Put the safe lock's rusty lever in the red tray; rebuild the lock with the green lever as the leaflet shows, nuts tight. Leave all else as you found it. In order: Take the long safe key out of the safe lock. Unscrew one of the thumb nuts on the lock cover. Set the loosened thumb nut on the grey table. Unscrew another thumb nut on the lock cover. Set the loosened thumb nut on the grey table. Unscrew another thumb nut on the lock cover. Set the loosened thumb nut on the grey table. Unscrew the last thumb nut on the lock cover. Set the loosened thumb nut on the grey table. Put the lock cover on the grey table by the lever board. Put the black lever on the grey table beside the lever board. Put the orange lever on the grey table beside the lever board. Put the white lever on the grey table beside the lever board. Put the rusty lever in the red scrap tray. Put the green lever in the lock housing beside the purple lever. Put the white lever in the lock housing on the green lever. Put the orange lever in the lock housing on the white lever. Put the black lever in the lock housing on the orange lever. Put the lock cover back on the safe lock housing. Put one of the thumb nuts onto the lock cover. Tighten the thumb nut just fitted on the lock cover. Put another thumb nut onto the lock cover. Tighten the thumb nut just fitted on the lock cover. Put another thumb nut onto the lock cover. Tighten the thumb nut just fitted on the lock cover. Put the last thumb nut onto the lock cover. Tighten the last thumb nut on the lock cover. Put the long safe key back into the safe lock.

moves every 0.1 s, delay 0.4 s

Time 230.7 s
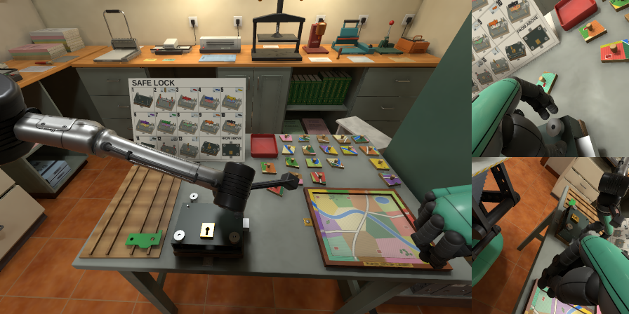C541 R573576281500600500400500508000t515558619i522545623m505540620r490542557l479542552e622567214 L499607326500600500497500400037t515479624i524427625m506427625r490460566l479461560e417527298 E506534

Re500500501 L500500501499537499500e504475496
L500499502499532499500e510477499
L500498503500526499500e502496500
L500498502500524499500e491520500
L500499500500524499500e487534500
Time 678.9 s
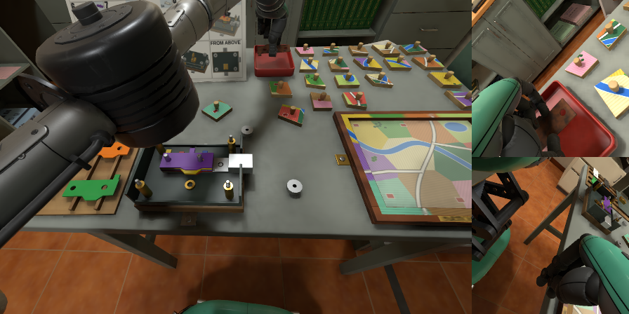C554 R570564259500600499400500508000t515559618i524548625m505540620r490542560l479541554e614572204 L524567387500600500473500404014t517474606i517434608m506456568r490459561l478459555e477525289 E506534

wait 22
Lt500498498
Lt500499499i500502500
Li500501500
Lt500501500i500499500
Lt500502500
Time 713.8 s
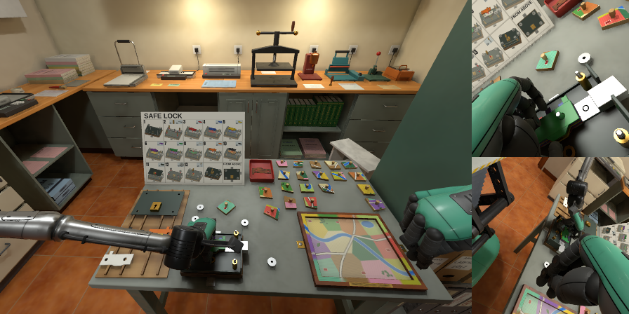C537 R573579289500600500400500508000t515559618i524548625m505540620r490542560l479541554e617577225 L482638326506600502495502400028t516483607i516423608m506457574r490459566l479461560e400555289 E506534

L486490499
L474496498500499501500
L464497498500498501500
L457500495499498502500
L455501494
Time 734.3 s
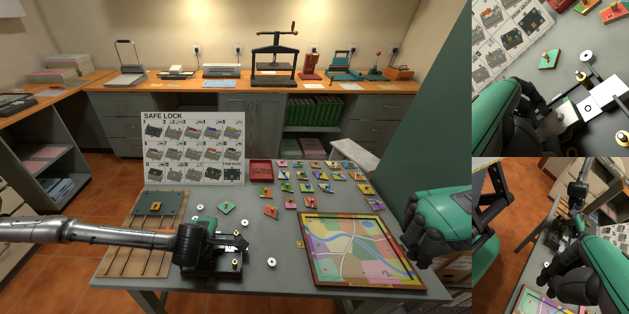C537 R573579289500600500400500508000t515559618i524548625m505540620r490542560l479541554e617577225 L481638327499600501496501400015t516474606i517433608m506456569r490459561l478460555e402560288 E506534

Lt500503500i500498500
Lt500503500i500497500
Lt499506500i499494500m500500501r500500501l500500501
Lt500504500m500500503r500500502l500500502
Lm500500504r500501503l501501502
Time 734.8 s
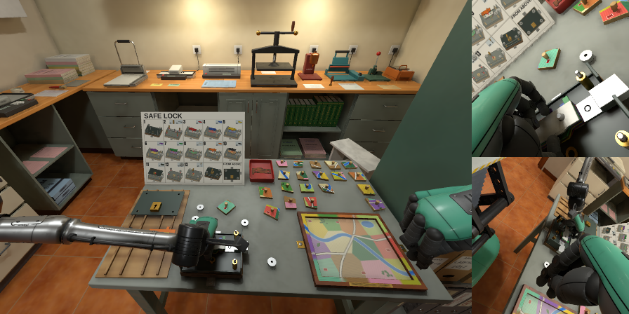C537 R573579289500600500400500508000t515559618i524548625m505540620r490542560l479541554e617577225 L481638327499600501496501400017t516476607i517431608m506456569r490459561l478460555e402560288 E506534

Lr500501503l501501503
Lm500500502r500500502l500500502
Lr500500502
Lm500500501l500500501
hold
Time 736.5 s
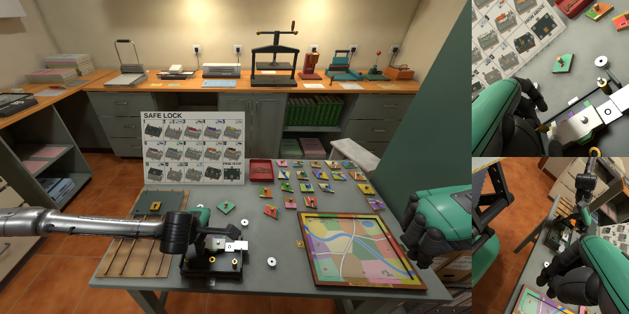C537 R573579289500600500400500508000t515559618i524548625m505540620r490542560l479541554e617577225 L474629329499600501497501400028t516483607i516424608m506456574r490460566l479461560e394553284 E506534

L468511511
L471516509499499500500
L472516508
L473516507
L475515506
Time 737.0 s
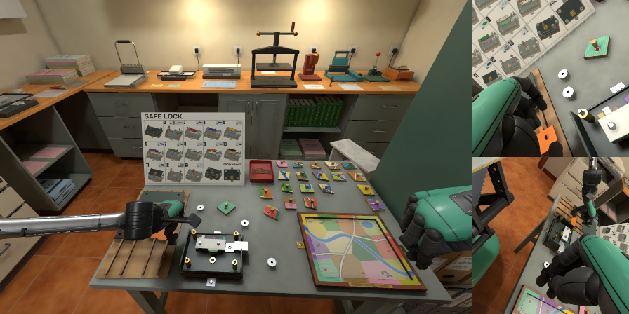C537 R573580289500600500400500508000t515559618i524548625m505540620r490542560l479541554e617578225 L454632336500600501498501400029t516484607i516422608m506456574r490460566l479461560e385549273 E506534

L483512505
L491510503
L496508502
L498507501
L499507500
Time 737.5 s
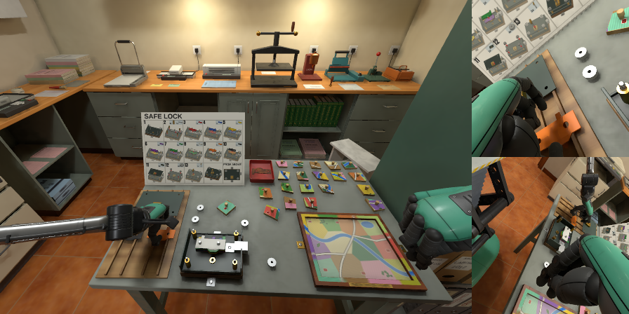C537 R573579289500600500400500508000t515559618i524548625m505540620r490542560l479541554e618578225 L441640340500600500499500400030t516484607i516422608m506456574r490460566l479461560e382550268 E506534

L500508500
L500508500
L500508500
L500508500
L500507500
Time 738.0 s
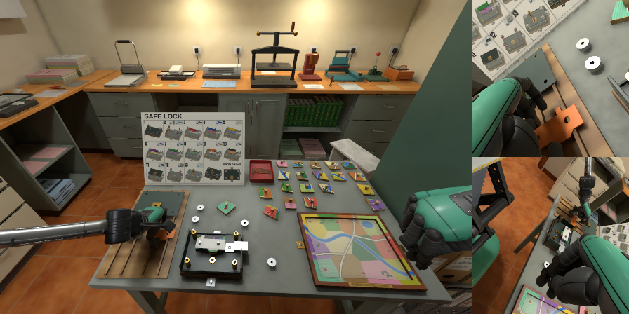C537 R573579289500600500400500508000t515559618i524548625m505540620r490542560l479541554e617577225 L439644340500600501499501400030t516484607i516422608m506456574r490460566l479461560e383551269 E506534

L500504500
hold
hold
hold
hold
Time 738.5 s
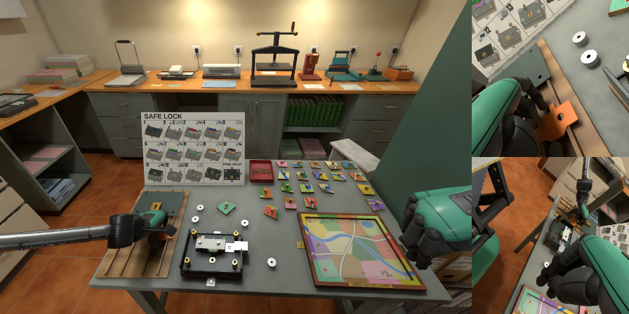C537 R573579289500600500400500508000t515559618i524548625m505540620r490542560l479541554e617577225 L440648340500600501499501400030t516484607i516422608m506456574r490460566l479461560e384553270 E506534

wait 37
Lt500498500i500503500
Lt500495500i500505500
Li500505500
Lt501495500i501505500
Li501505500
Li501505500
Lt499501499i500502499
Lt500497498i501504498m500500498r500500498l500500498
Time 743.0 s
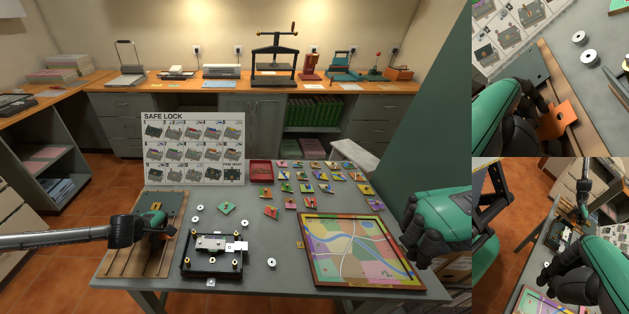C537 R573579289500600500400500508000t515559618i524548625m505540620r490542560l479541554e617577225 L440648340500600501499501400022t516479607i517428608m506456574r490460566l479461560e384553270 E506534

Lt500493498i501507497m500500497r500500497l501500497
Lt501492498i501507497m500500497r500500497
Lt501491498i501510497m500500497r500500497l501499497
Li501509498m500500497r500500497
Lt501495499i501506499m500500497r500500497l500500498
Lt500498499i500504499m500500497r500499497l500500498
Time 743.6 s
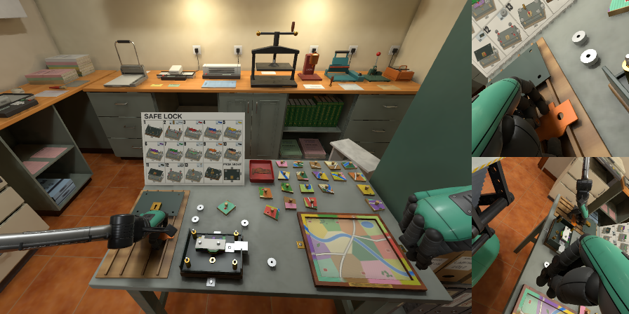C537 R573579289500600500400500508000t515559618i524548625m505540620r490542560l479541554e617577225 L440648340500600501499501400019t516478606i517431607m506456572r490460564l479461557e384553270 E506534

Lt500497499r500499499l500499499
Lm500500501l500499500
hold
L499501500
hold
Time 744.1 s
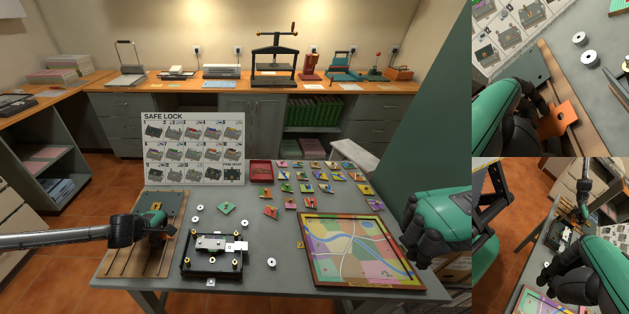C537 R573579289500600500400500508000t515559618i524548625m505540620r490542560l479541554e617577226 L440647340500600501499501400018t517477606i517431608m506456567r490459560l479460554e384553270 E506534

hold
L499499500
L499497500
L499496500
L499495500
L500494500
L500494500
L500496500
hold
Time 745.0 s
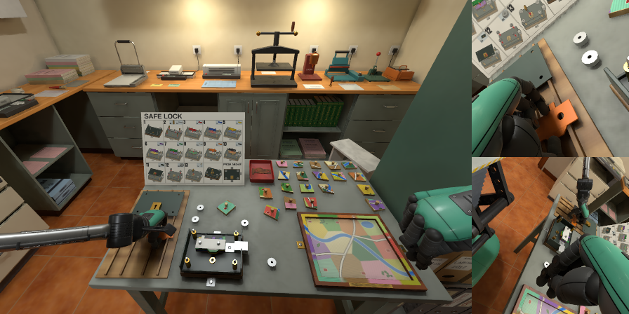C537 R573579289500600500400500508000t515559618i524548625m505540620r490542560l479541554e617577225 L439646340500600501499501400018t517477607i517431608m506456568r490459560l479459554e383552269 E506534

hold
hold
L501493500t500498499i501505498r500500501l500501501e499495501
L501485500
L501480501
L501479501
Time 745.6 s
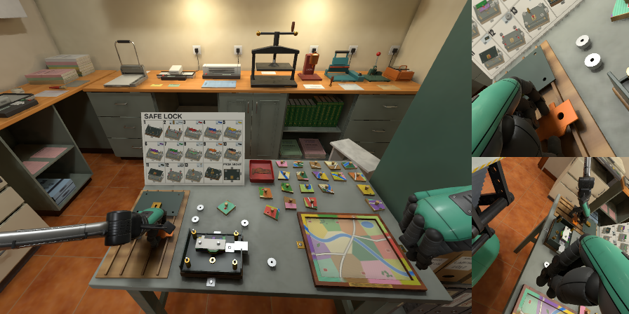C537 R573579289500600500400500508000t515559618i524548625m505540620r490542560l479541554e617577225 L439645340500600501499501400018t517477607i517431608m506456568r490459560l479459554e383552269 E506534

L501480501
L502481500
L504483500
L510486498
L518492494
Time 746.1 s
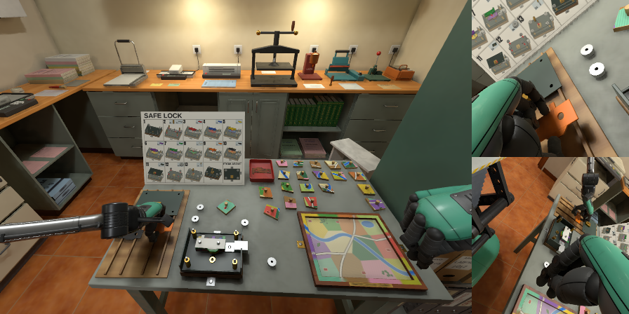C537 R573579289500600500400500508000t515559618i524548625m505540620r490542560l479541554e618577225 L440636340500600501499501400018t517477607i517431608m506456568r490459561l478460555e381548267 E506534

L526495491500501500500
L531497489
L532498488500501500500e511503517
L532499488
L531499489500501500500
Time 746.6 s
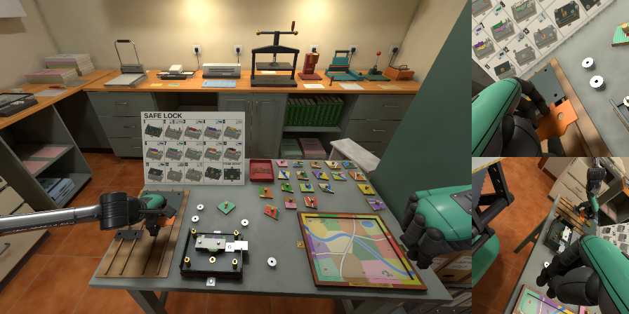C537 R573579289500600500400500508000t515559618i524548625m505540620r490542560l479541554e618577225 L445629339500600501499501400018t517477607i517431608m506456568r490459561l478460555e382547268 E506534

L529501490
L527500492
L526500492
L525501491e515506516
L525502492e517506517
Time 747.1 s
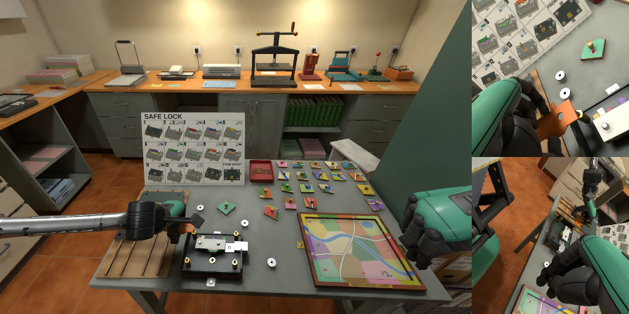C537 R573580289500600500400500508000t515559618i524548625m505540620r490542560l479541554e617578225 L462629333500600501497501400018t517477607i517431608m506456568r490459561l478460555e388551278 E506534

L525502493e518507516
L521502494e515507512
L514503495e511505508
L508505497
L504506499
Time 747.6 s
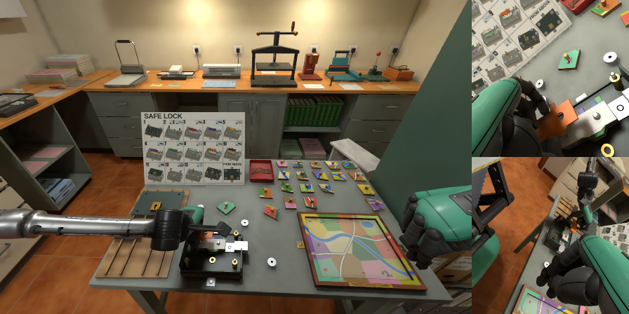C537 R573579289500600500400500508000t515559618i524548625m505540620r490542560l479541554e617577225 L476629329500600501497501400018t517477607i517431608m506456568r490459561l478460555e397554286 E506534

L501507500
L500508500
L500508500
L500507500
hold
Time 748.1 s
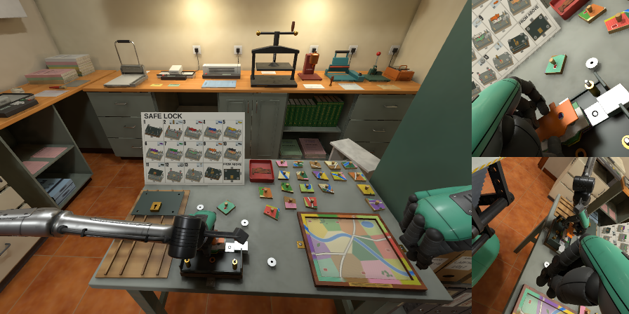C537 R573579289500600500400500508000t515559618i524548625m505540620r490542560l479541554e617577225 L481632327500600501497501400018t517477607i517431608m506456568r490459561l478460555e400557289 E506534

hold
hold
hold
L500500500
hold
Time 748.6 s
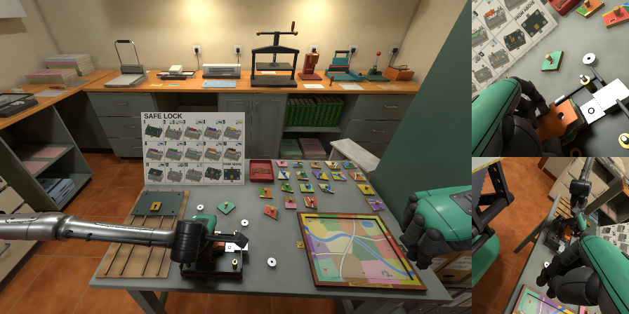C537 R573579289500600500400500508000t515559618i524548625m505540620r490542560l479541554e617577225 L481636327500600501497501400018t517477607i517431608m506456568r490459561l478460555e401558288 E506534

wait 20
L501500499
hold
L501501499500500501500
hold
L500501499
L500502500
L500502500
L500502500
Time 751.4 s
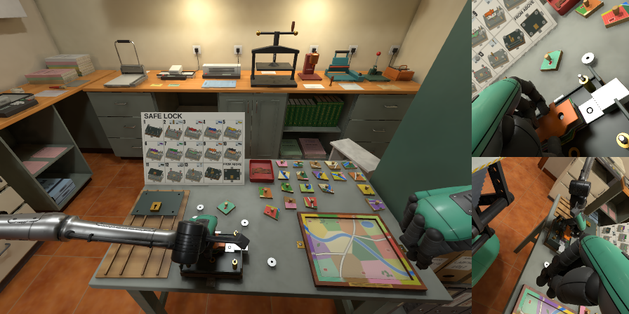C537 R573579289500600500400500508000t515559618i524548625m505540620r490542560l479541554e617577225 L482636327499600501497501400018t517477607i517431608m506456568r490459561l478460555e402559289 E506534

L500502500
L500502500
hold
hold
hold
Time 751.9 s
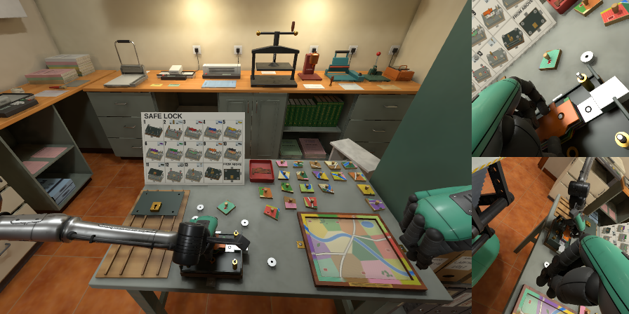C537 R573579289500600500400500508000t515559618i524548625m505540620r490542560l479541554e617577225 L482637327499600501497501400018t517477607i517431608m506456568r490459561l478460555e402559289 E506534

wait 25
L500501500t501499500i501504499
Lt500499500i500501500
Lt500501500i500499500
hold
Lt500502500i500498500
Lt499503500i499497500
Lt499506500i499494500m500500501r500500501l500500501
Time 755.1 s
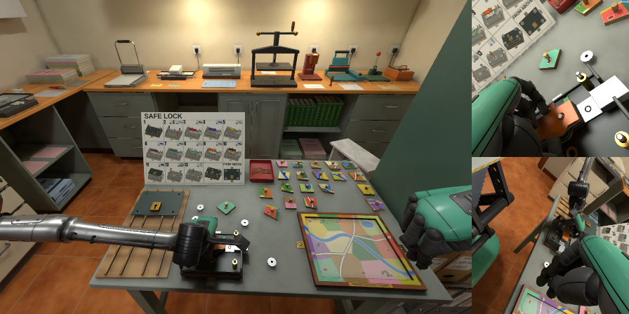C537 R573579289500600500400500508000t515559618i524548625m505540620r490542560l479541554e617577225 L482638327499600501497501400019t517477607i517430608m506456568r490459561l478460555e402559289 E506534

Lt499504500m500500503r500500502l500500502
Lt500502500m500500504
Lm500500504r500500502l500500502
Lm500500503r500500502
Ll500500502
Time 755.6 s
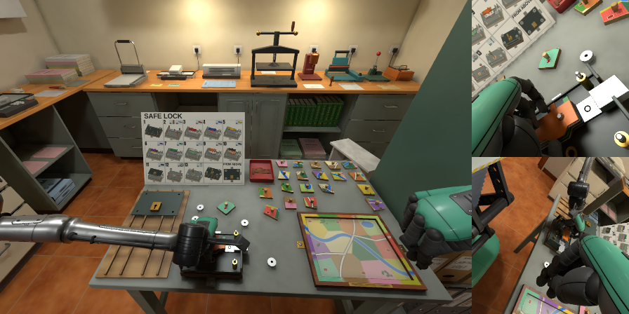C537 R573579289500600500400500508000t515559618i524548625m505540620r490542560l479541554e617577225 L482638327499600501497501400027t516483607i516425608m506456570r490459562l478460556e402559289 E506534

Lr500500502
Lr500501502l501500501
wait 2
L499492500
L499485499
L498481500
L495483500e493489498
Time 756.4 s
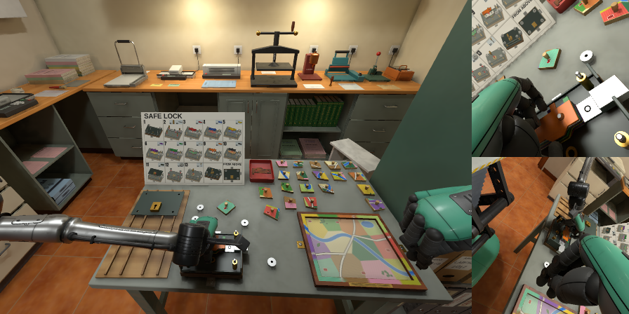C537 R573579289500600500400500508000t515559618i524548625m505540620r490542560l479541554e617577225 L482638327499600501497501400028t516483607i516424608m506456574r490460566l479461559e402559289 E506534

L485488502e487488493
L475494505500499500500e481489486
L465498507e475490478
L458499508500499499500e472488472
L454500508
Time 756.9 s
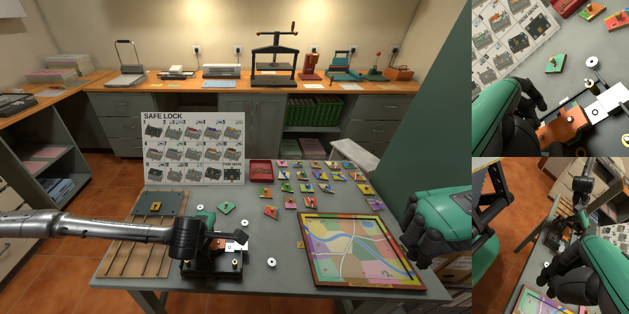C537 R573579289500600500400500508000t515559618i524548625m505540620r490542560l479541554e617577225 L480630327499600501497501400028t516483607i516424608m506456574r490460566l479460559e398555287 E506534

L454500509500499500500i500499500
L455500509500499500500
L456500510500499500500
L458501509500499500500
L460504508
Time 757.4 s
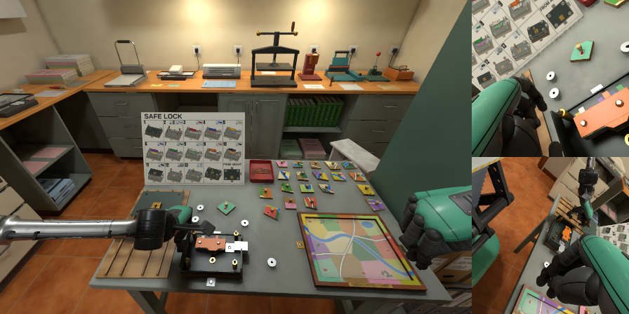C537 R573579289500600500400500508000t515559618i524548625m505540620r490542560l479541554e617578225 L459630331500600501499501400028t516483607i516424608m506456574r490460566l479460559e385549273 E506534

L463508507
L465512506
L467514506
L468514506
L469513505
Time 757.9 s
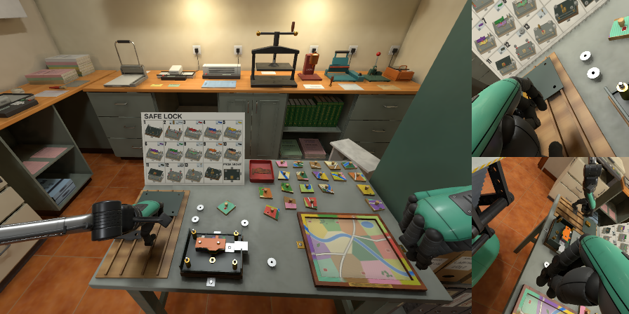C537 R573579289500600500400500508000t515559618i524548625m505540620r490542560l479541554e617578225 L437631336500600501500501400028t516483607i516423608m506456574r490460566l479460559e378546260 E506534

L471513504
L479511503
L488509502
L495508502
L498507502
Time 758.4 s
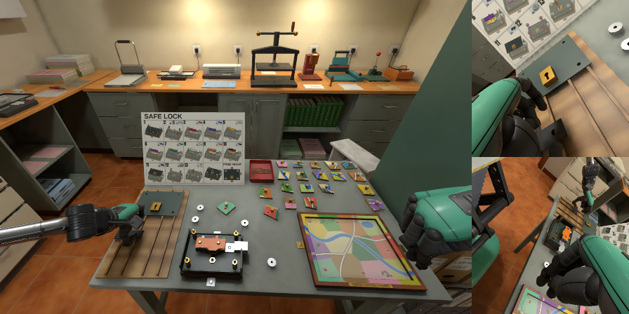C537 R573579289500600500400500508000t515559618i524548625m505540620r490542560l479541554e617578225 L420638338500600501500501400028t516483607i516423608m506456574r490460566l479460559e376545256 E506534

L499507501
L499507500
L499507500
L500508501
L501508501
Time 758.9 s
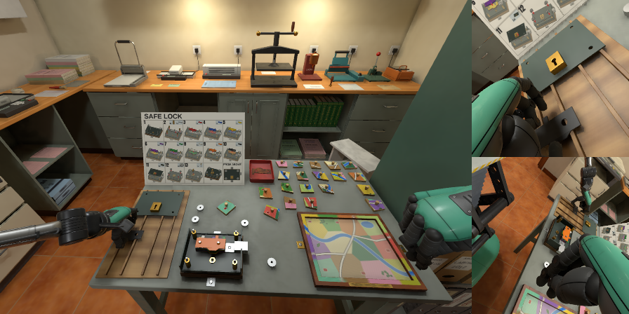C537 R573579289500600500400500508000t515559618i524548625m505540620r490542560l479541554e617577225 L415643340500600501500501400028t516483607i516423608m506456574r490460566l479460559e377546257 E506534

L501507500
L500505500
hold
hold
hold
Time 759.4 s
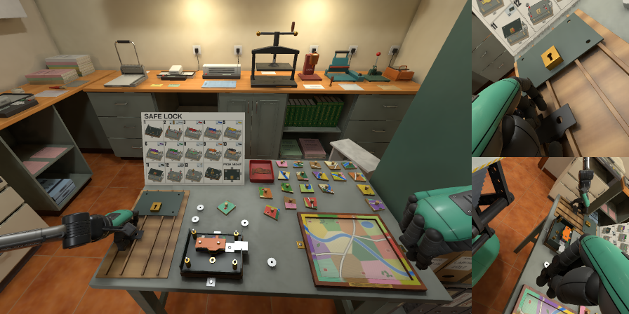C537 R573579289500600500400500508000t515559618i524548625m505540620r490542560l479541554e617577225 L415647340500600501500501400028t516483607i516423608m506456574r490460566l479460559e377548259 E506534

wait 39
L499499499t500496500i500503500
Lt501494500i501505500
hold
Li501505500
Li500505500
Li500505500
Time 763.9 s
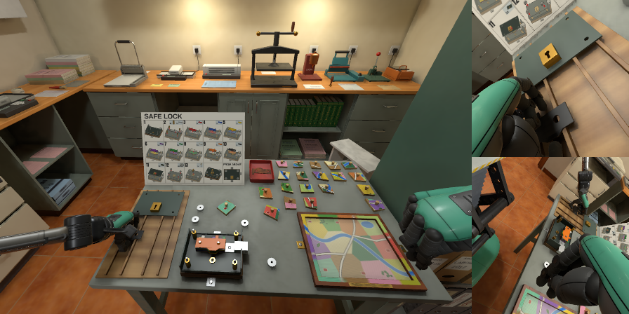C537 R573579289500600500400500508000t515559618i524548625m505540620r490542560l479541554e617577225 L415648340500600501500501400026t516481607i516425608m506456574r490460566l479460559e377548259 E506534

Lt499502499i500501499
Lt500497498i501504498m500500498r500500498l500500499
Lt500493498i501507497m500500497r500500497l500500497
Lt500492498m500500497
Lt501491498i501509498m500500497r500500497l501500497
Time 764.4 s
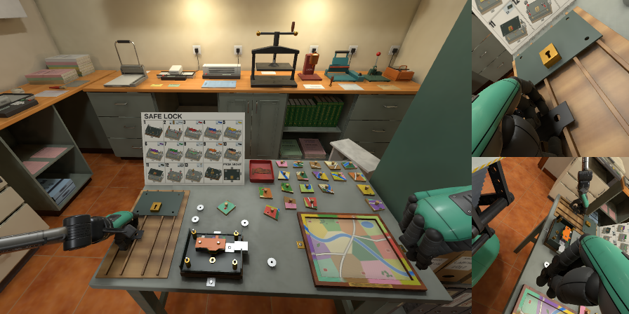C537 R573579289500600500400500508000t515559618i524548625m505540620r490542560l479541554e617577225 L415648340500600501500501400019t517478607i517431608m506456574r490460566l479460559e377548259 E506534

Lt501491498m500500497r500500497
Lt501494499i501506499m500500497l500500498
Lt501497499i501504499m500500497r500500497l500500498
Lr499499498l500499499
hold
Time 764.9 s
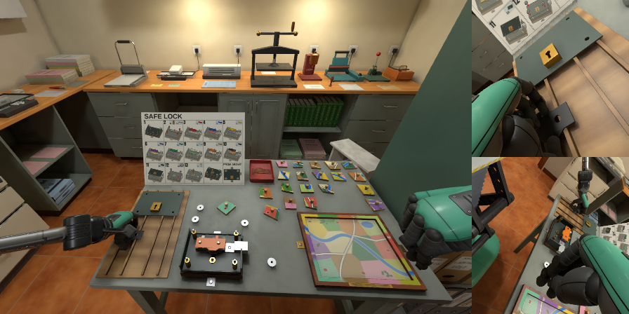C537 R573579289500600500400500508000t515559618i524548625m505540620r490542560l479541554e617578226 L415648340500600501500501400017t517476606i517432607m506456570r490460562l479460556e377548259 E506534

Lm500500501r500499501l500500501
hold
hold
L500500500
L500497500
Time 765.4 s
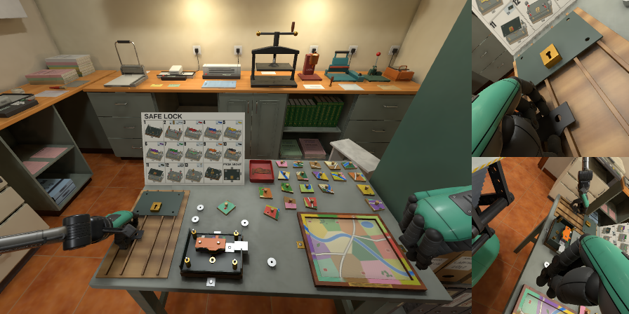C537 R573579289500600500400500508000t515559618i524548625m505540620r490542560l479541554e617577226 L415647340500600501500501400017t517476606i518432608m506456567r490459560l479460554e377548259 E506534

L500496500
L499494500
L499494500
L500494500
hold
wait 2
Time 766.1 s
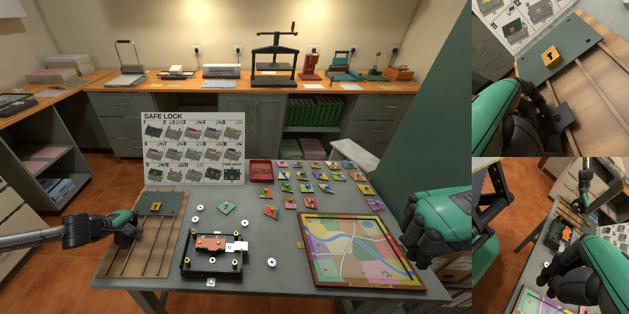C537 R573579289500600500400500508000t515559618i524548625m505540620r490542560l479541554e617577225 L415646340500600501500501400017t517476606i518432608m506456568r490459560l479460555e377547257 E506534

L501492500
L502484501
L502479501
L501478500
L501479500
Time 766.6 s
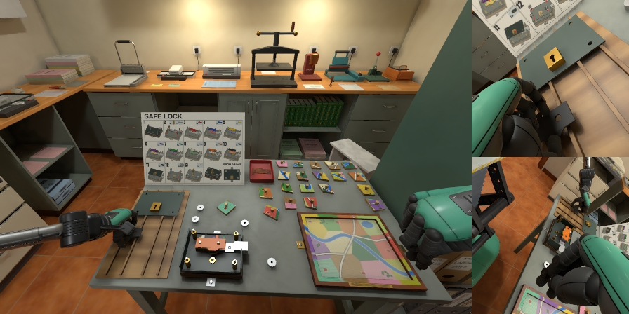C537 R573579289500600500400500508000t515559618i524548625m505540620r490542560l479541554e617577225 L415644340500600501500501400017t517476606i518432608m506456568r490459560l479460555e377546257 E506534

L502480500
L506484499
L511487498
L522492496
L531496495500501500500
